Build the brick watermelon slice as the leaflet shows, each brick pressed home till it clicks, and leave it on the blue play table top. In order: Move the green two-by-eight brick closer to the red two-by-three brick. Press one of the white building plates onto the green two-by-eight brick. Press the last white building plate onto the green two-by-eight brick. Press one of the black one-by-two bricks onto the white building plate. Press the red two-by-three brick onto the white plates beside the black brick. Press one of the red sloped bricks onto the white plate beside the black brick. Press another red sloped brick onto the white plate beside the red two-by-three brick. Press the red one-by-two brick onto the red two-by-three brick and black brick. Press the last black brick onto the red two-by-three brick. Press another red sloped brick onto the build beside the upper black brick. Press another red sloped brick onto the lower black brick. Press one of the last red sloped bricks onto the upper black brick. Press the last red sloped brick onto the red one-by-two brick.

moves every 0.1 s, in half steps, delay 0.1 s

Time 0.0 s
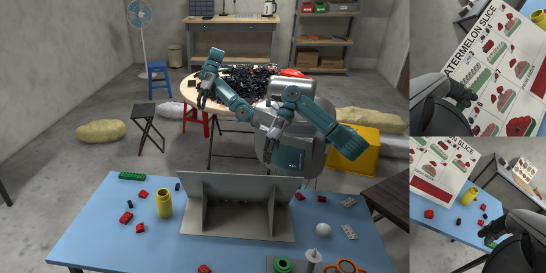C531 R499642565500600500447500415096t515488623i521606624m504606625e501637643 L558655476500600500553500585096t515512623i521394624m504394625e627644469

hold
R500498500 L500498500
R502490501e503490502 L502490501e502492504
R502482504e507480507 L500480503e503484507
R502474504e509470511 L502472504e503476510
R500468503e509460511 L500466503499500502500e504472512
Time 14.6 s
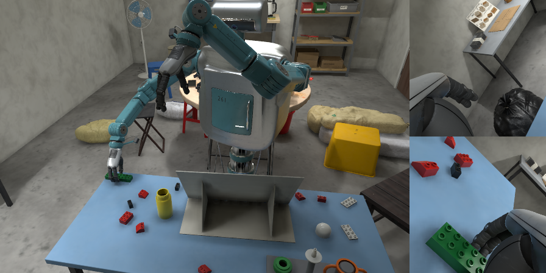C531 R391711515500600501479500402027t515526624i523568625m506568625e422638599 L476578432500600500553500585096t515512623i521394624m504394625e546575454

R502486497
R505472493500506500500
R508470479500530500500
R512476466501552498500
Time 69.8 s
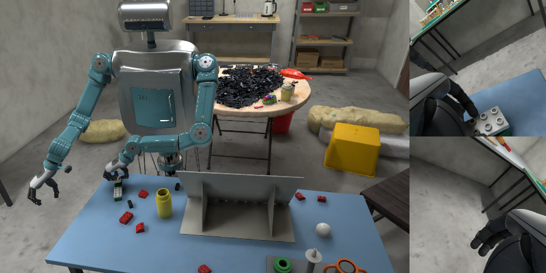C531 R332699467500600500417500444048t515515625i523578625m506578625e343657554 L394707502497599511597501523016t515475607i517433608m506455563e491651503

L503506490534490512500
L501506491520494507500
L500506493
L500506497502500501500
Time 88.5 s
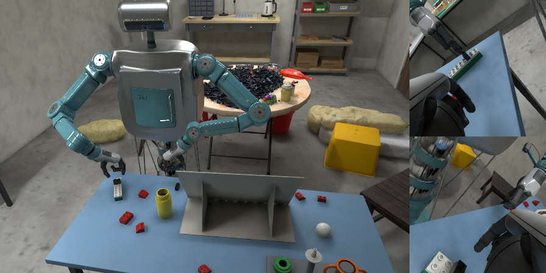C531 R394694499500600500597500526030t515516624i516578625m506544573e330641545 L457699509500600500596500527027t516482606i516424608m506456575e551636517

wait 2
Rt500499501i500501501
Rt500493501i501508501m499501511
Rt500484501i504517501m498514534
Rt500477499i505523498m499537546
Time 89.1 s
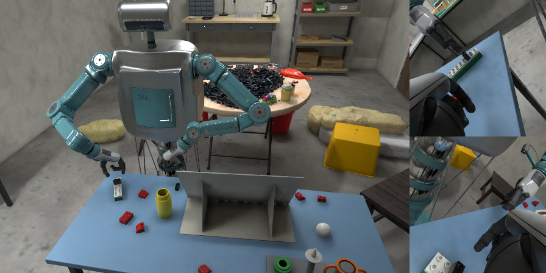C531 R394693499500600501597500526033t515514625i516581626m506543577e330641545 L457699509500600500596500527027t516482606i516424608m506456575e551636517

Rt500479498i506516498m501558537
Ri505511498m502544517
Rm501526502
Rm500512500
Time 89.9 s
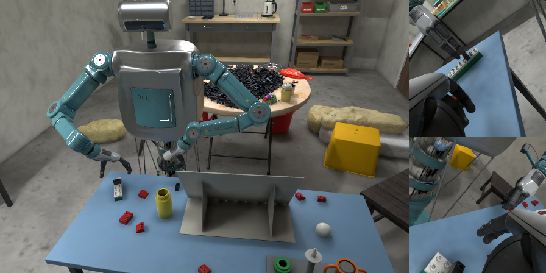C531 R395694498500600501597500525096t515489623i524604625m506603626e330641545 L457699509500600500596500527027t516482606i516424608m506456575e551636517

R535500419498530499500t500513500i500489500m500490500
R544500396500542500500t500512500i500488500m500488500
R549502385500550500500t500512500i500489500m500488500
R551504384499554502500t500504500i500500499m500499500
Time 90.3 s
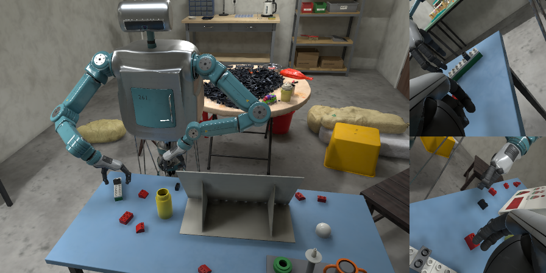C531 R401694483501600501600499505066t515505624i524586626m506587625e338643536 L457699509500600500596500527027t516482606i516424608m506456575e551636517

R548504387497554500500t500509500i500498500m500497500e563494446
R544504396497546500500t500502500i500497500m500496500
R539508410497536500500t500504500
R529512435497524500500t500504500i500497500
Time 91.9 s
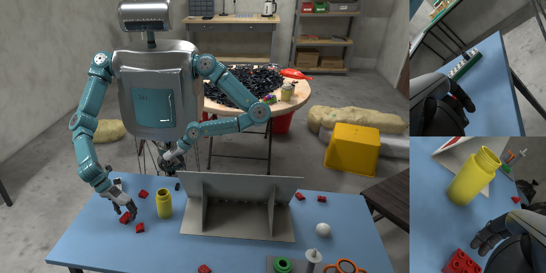C531 R415708450500600500591500458047t515515624i524578625m506578625e364644521 L457699509500600500596500527027t516482606i516424608m506456575e551636517

R502514501
R500506500
hold
hold
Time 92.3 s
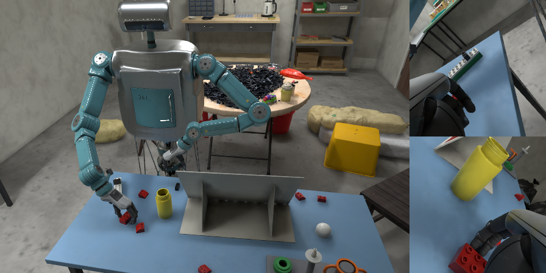C531 R415711450500600500591500458047t515515624i524578625m506578625e366644521 L457699509500600500596500527027t516482606i516424608m506456575e551636517

Rt500502500i500497500m500497500
Rt500508500i500492500m500491500
Rt500512500i500488500m500488500
Rt500512500i500488500m500488500
Rt500511500i500495500m500494500
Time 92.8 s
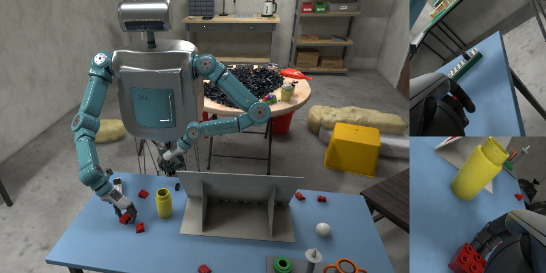C531 R415711450500600500591500458034t516521625i524571626m506570626e366644521 L457699509500600500596500527027t516482606i516424608m506456575e551636517

Rt500503499m500498499
Rt500511496i499495498m500496497
R500500500t501518494i499491497m500491496
R499486504t501521494i499490497m500490496
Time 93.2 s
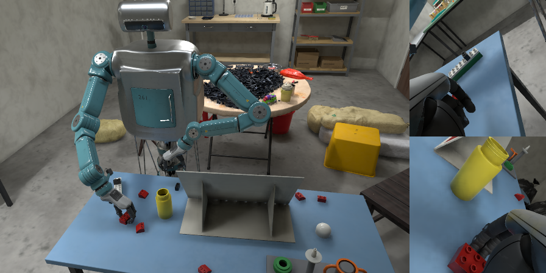C531 R415711450500600500591500458028t516524625i524567626m506567625e366644521 L457699509500600500596500527027t516482606i516424608m506456575e551636517

R496472512500496500500t502521494i499490497
R481462540500482500500
R467458570500466500500
R456458589502452501500
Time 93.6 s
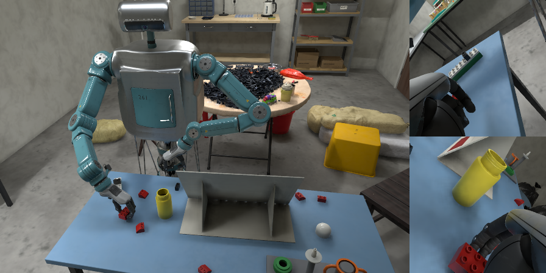C531 R414706454500600500593500463026t515525624i524566625m507566625e360645523 L457699509500600500596500527027t516482606i516424608m506456575e551636517

R454458592502444501500e428486529
R456464594502440501500
R457468592502442501500
R463472584503452500500
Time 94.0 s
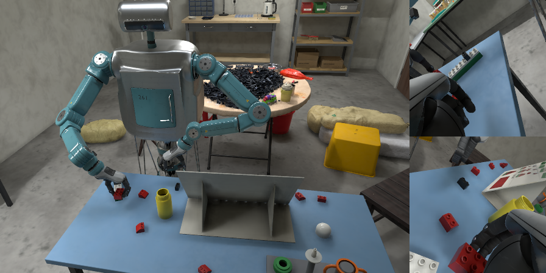C531 R404697473499600499600501501026t515525624i524566625m507566625e344643531 L457699509500600500596500527027t516482606i516424608m506456575e551636517

R472478571503466500500
R482492546503480500500
R491506523
R496514509
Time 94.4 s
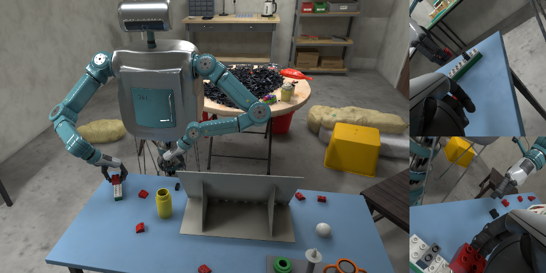C531 R398693488499600499596501527026t515525624i524566625m507566625e336641536 L457699509500600500596500527027t516482606i516424608m506456575e551636517

R499518504
R500516500
R501512498
R501508498
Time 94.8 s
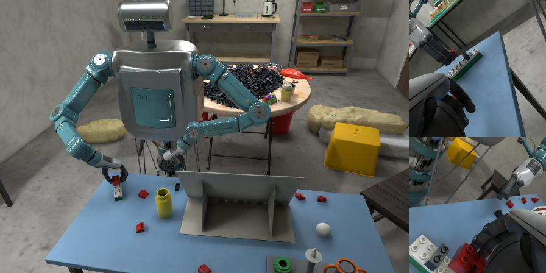C531 R398696490499600500596501528026t515525624i524566625m507566625e336642538 L457699509500600500596500527027t516482606i516424608m506456575e551636517

hold
R500502500
hold
Rt503520494i498490497m499490496
hold
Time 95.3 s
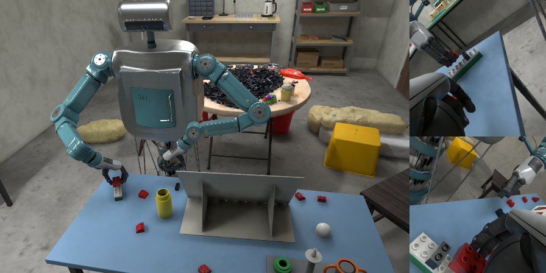C531 R398697489499600500596501528026t515525624i524566625m507566625e337643538 L457699509500600500596500527027t516482606i516424608m506456575e551636517

R499500502
R498506503
R495514504500502500500
R495520504
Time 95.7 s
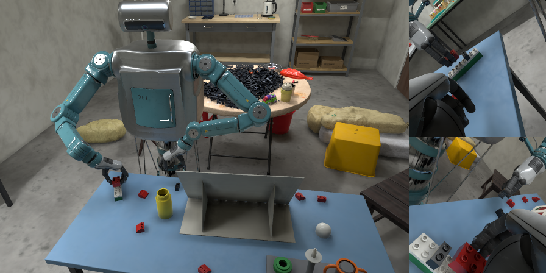C531 R398698490499600500596501528026t516525624i523566625m506566625e336643538 L457699509500600500596500527027t516482606i516424608m506456575e551636517

R496520502
R499516502
R500512503
R500510503
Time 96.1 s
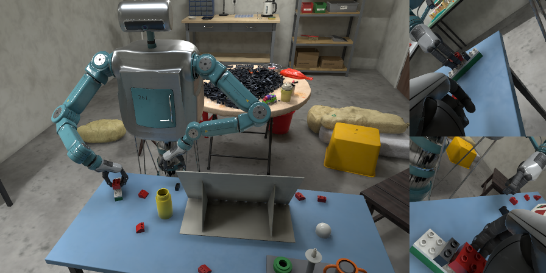C531 R397702490499600500596501527026t516525624i523566625m506566625e337644539 L457699509500600500596500527027t516482606i516424608m506456575e551636517

R498508503
R499506502
R500506500
hold
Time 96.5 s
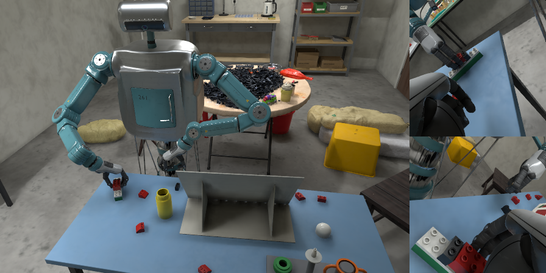C531 R397703491499600500596501527026t516525624i523566625m506566625e337645540 L457699509500600500596500527027t516482606i516424608m506456575e551636517

hold
R500496500
R500492500
R500492503500498500500
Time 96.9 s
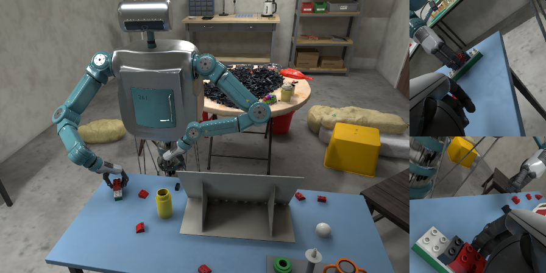C531 R397704491499600500596501527026t516525624i523566625m506566625e337645540 L457699509500600500596500527027t516482606i516424608m506456575e551636517

R500496503500496500500
R500502500
R500506500t501520494i499489497m500491497
R500508500
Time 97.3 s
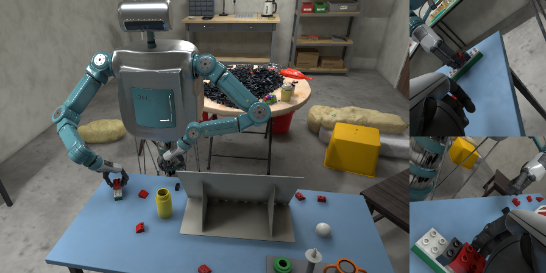C531 R397703491499600500596501529026t516525624i523566625m506566625e337645539 L457699509500600500596500527027t516482606i516424608m506456575e551636517

R500506500
hold
hold
hold
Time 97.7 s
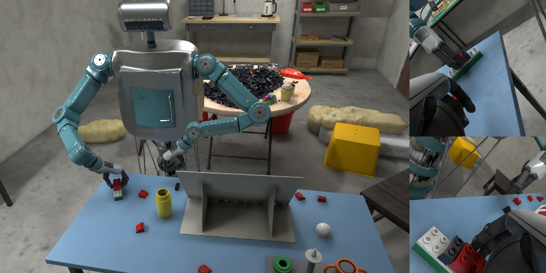C531 R397704491499600500596501529026t516525624i524566625m507566625e337645539 L457699509500600500596500527027t516482606i516424608m506456575e551636517

R500506500
R500510500
R500512500
R500516500
R500520500
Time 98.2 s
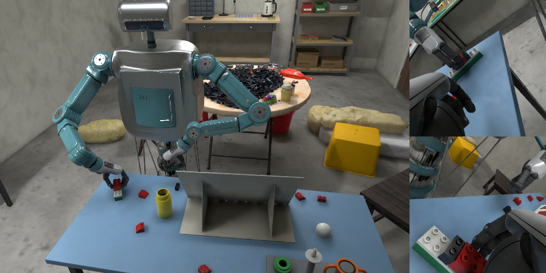C531 R397704491499600500596501529026t516525624i524566625m507566625e338645539 L457699509500600500596500527027t516482606i516424608m506456575e551636517

R500520500
R500518500
hold
R499518502
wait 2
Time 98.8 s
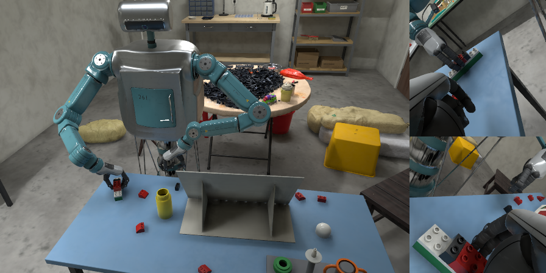C531 R397705491500600499596501529026t516525624i524566625m507565624e338645539 L457699509500600500596500527027t516482606i516424608m506456575e551636517

R500514500t500511498i499495499m500495499
R502510501t500501500i500499500m500499500
R502506501t500499500i500501500m500501500
R500504500t500499500i500502500m500502500
Rt500499500i500503500m500503500
R500500500t500498500i500503500m500503500
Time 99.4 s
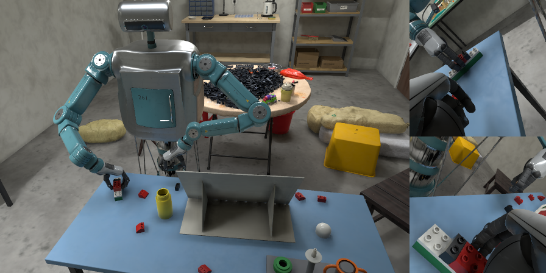C531 R397706491499600500596501529030t516522624i524567625m507567624e338646539 L457699509500600500596500527027t516482606i516424608m506456575e551636517

Rt500492500i500509500m500509500
Rt499493500i500509500m500509500
Rt499496500m500507501
hold
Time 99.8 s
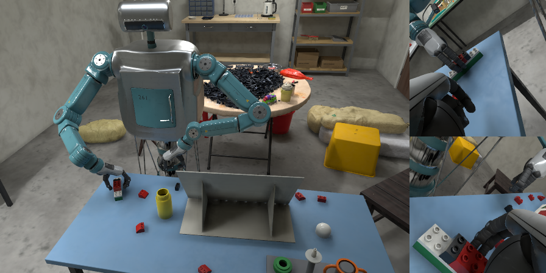C531 R397706491499600500596501529045t516516624i524576625m507576624e338646539 L457699509500600500596500527027t516482606i516424608m506456575e551636517

hold
Lt501502504i500496505m500501503
Lt503509512i501487514m499497521
Lt500519517i503478516m498475542
Lt497524512i505476509m499451543
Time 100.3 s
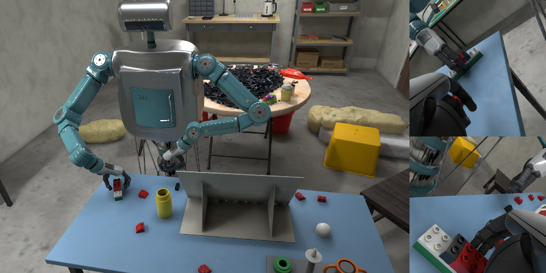C531 R397706491499600500596501529047t515515624i524578625m507578625e338646539 L457699509500600500596500527037t518488615i516414619m506456589e551636517

Lt498519505i505488503m501443527
Lt500511500i505497501m502465509
Lt500505499i503498500m502480501
hold
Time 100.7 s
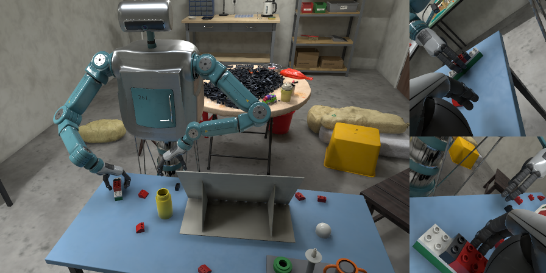C531 R397706491499600500596501529047t515515624i524578625m507578625e338646539 L457699509500600500596500527096t516511624i523397625m506400626e551636517

hold
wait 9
R500498500 L500498497t500498501i501501501m500501500
R499484502 L495488489500496500500t500489501i501510501m500506499
R499464502 L490474476498488499500t500483501i500515501m500512500
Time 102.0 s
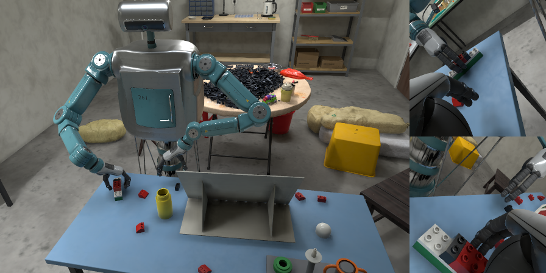C531 R397706491499600500596501529047t515515624i524578625m507578625e338646539 L457699509500600500596500527096t516512623i524394624m507393626e551636517

R493436500 L483450451500474500500i500511500m500512500
R479416495 L477430429500458500500t500489500i500509500m500513501e476498465
R442436485501500498500 L471424413500448500500t499488500i500512500m500512500
R403470480e460464511 L467430405498440499500t500493500i500512500m500512500
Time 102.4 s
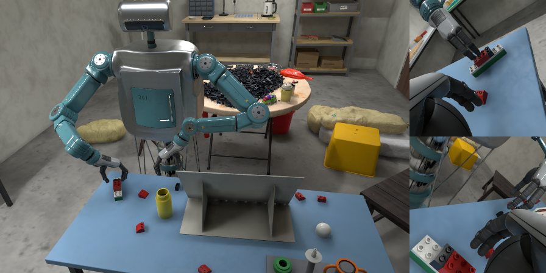C531 R395693491499600499596501529047t515516624i524578625m507578625e334641539 L453689499500600500589500545071t516495624i524410625m507407625e548636513

R383490478 L464448396498436499500t500495500i500504500m500510500
R380496476 L460464388499434502500t500497500i500503500m500505500
R383504475 L459478385499432502500t500498500m500501500
R386510478 L460490388498432499500t500490499i499507499m500504499e397514459
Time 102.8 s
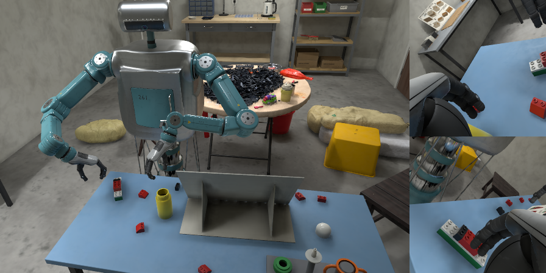C531 R372689486500600500596500529047t515516624i524578625m507578625e326635541 L446677477500600500560500580052t515487624i524419626m507420626e533639503

R401518481 L459504385498432499500t500499500i500501500m500502500e393508464
R419526486 L460518383498434499500t500492499i500504499m500506499e390504471
R446522489 L465546397498438499500t500504500i501498500m500499500e397506486
R470514494 L473570417496444499500i500498500
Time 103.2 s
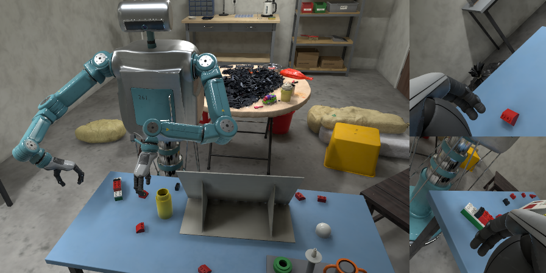C531 R351692482501600500596499528047t515516624i524578625m507578625e325632540 L437677452500600501513499599043t515481624i524424625m507423625e510642495

R487506498 L483586444496456499500
L490586469497468500500
R500500500500500500500 L496566488498482499500
L498540496
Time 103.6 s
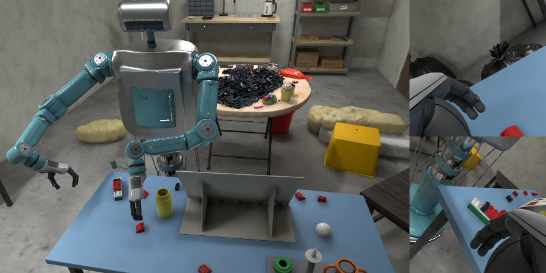C531 R346694482500600500596500529047t515516624i524578625m507578625e326632539 L432693439500600500479500598047t515484624i524422625m507422625e493644497

L500518500
hold
L500502500
L500502500
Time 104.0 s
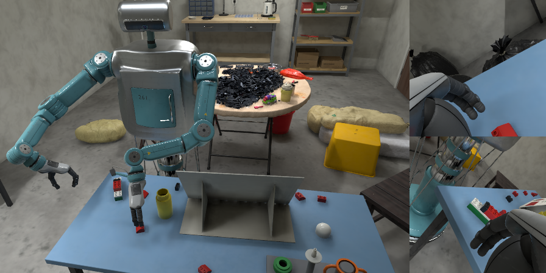C531 R346694482500600500596500529047t515516624i524578625m507578625e326632539 L432698438500600500476500597048t515485624i524422625m507422625e491645498

hold
hold
L500512500
L498524499
L497538498
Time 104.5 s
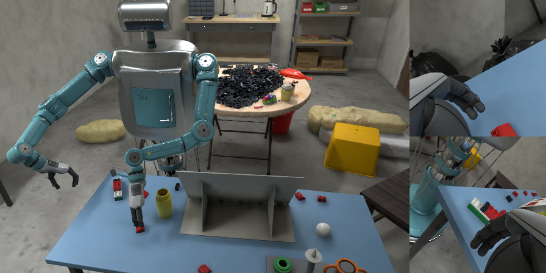C531 R346694482500600500596500529047t515516624i524578625m507578625e326632539 L432699438500600500476500597048t515485624i524422625m507422625e491646498

L497544498
L498544499
L500536500499502502500
L500524500
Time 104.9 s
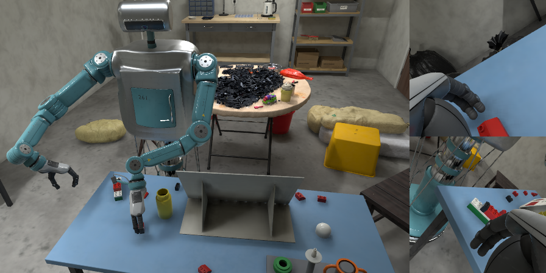C531 R346694482500600500596500529047t515516624i524578625m507578625e326632539 L432708438500600500476500597048t515485624i524422625m507422625e488647500

L500512500
hold
hold
Lt500497500i500502500m500502500
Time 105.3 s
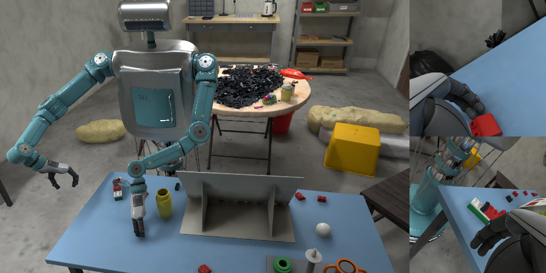C531 R346694482500600500596500529047t515516624i524578625m507578625e326632539 L432711438500600499477501597048t515485624i524422625m507422625e487648501

Lt500492500i500508500m500508500
Lt500488500i500512500m500512500
Lt500489500i500511500m500512500
Lt500490500i500510500m500510500
Lt500499500i500501500m500501500
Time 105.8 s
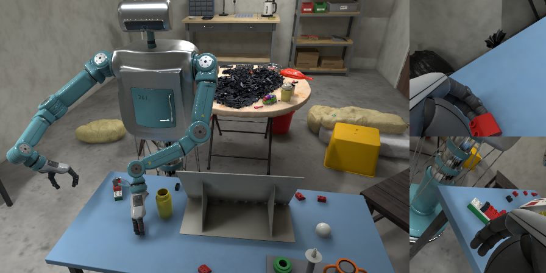C531 R346694482500600500596500529047t515516624i524578625m507578625e326632539 L432711438500600499477501597029t515476624i524432625m507432625e487648501

Lt501491498i499503499m499503498
Lt502482494i499506497m499507496
Lt502480494i499509497m499509496
L500498500t501479494i499512497m500511496
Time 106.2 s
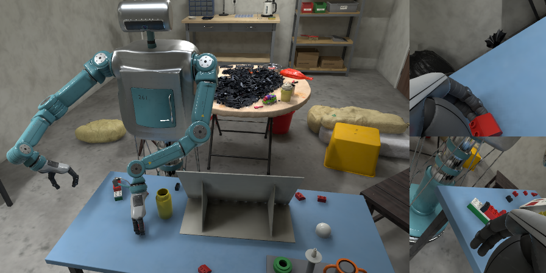C531 R346694482500600500596500529047t515516624i524578625m507578625e326632539 L432711438500600499477501597026t516474624i524433625m506433625e487648501

L499484502e506492492
L494468505500502500500e513492489
L479444529500518500500e527496490
L465430559501538498500
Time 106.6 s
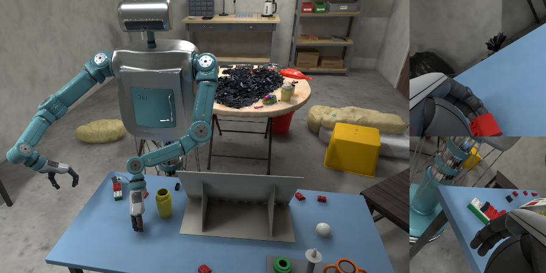C531 R346694482500600500596500529047t515516624i524578625m507578625e326632539 L430706439500600499479501598026t515475624i524434625m507433625e488647500

L458426576501552498500
L454436585501560498500
L450450587500566500500
L447464588502568501500e519490491
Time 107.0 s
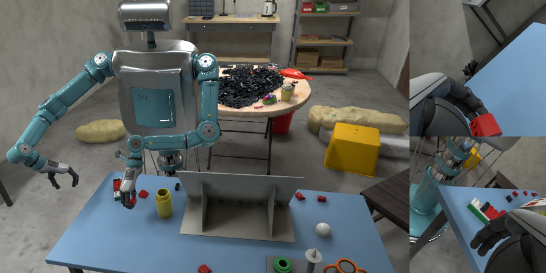C531 R346694482500600500596500529047t515516624i524578625m507578625e326632539 L421692456500600499519501598026t515475624i524434625m507433625e497647499

L446478589503568500500e510488490
L445490591501566498500e500492493
L441498593501566498500
L438504594503568500500
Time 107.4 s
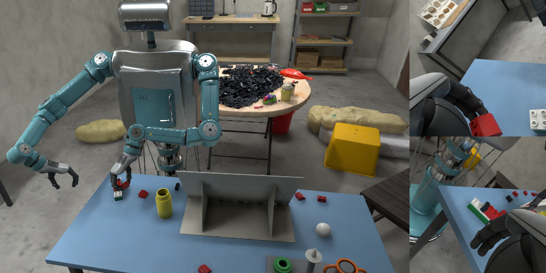C531 R346694482500600500596500529047t515516624i524578625m507578625e326632539 L410688475500600499563501578026t515475624i524434625m507433625e499645497

L436508597502566501500
L437512600502560501500
L444516593502550501500
L456518576502538501500t503479494
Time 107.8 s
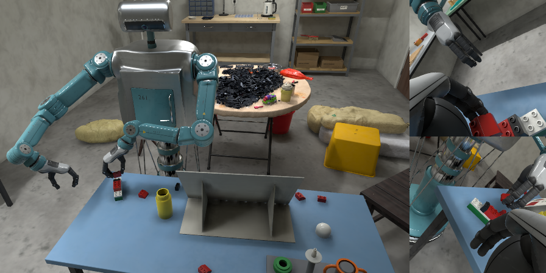C531 R346694482500600500596500529047t515516624i524578625m507578625e326632539 L396690496500600499591500541026t515475624i524434625m507433625e492645497

L474518547502520501500e477502505
L489518522500508500500
L498518506
L500518500
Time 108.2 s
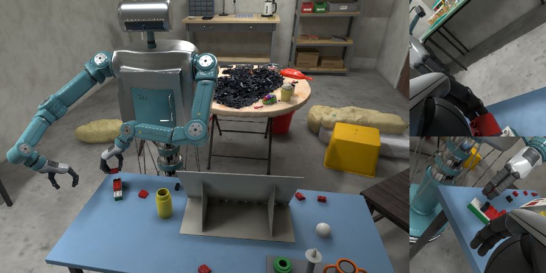C531 R346694481500600500596500529047t515516624i524578625m507578625e326632539 L392694505500600499596500528026t516475624i524434625m507434625e487646499

L500516500
L500512500
L500508500
L502506501
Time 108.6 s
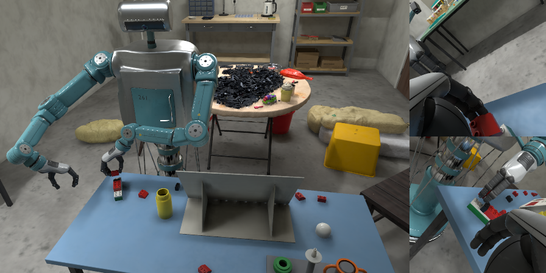C531 R346694482500600500596500529047t515516624i524578625m507578625e326632539 L391697505500600499596500528026t516475624i524434625m507434625e487647500

hold
hold
hold
L502508501
L503516502500502503500
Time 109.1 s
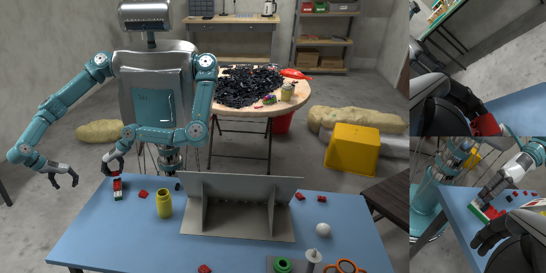C531 R346694482500600500596500529047t515516624i524578625m507578625e326632539 L392697505500600499596500528026t516475624i524434625m507434625e487647500

L504522501
L503522500
L501518498
L500512497
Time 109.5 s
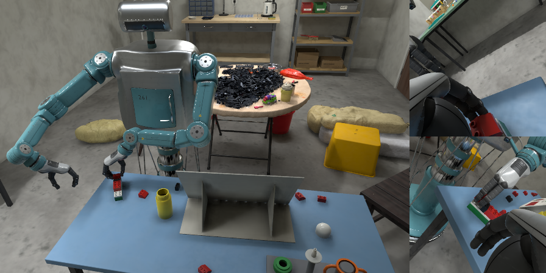C531 R346694482500600500596500529047t515516624i524578625m507578625e326632539 L392702505499600500596501527026t516475624i524434625m507434625e488649501

L501508496
L500506497
L500506497
L500506500
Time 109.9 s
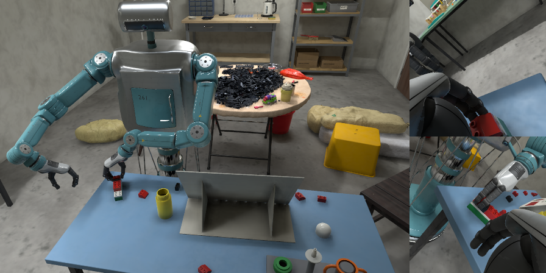C531 R346694482500600500596500529047t515516624i524578625m507578625e326632539 L392704504499600500596501527026t516475624i524434625m507434625e488649502

hold
hold
L502506501
L502510501
L502512501
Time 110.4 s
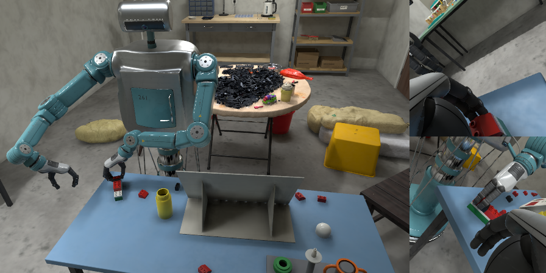C531 R346694482500600500596500529047t515516624i524578625m507578625e326632539 L392704504499600500596501527026t516475624i524434625m507434625e488649502

L503514500
L501516498
L500516500
hold
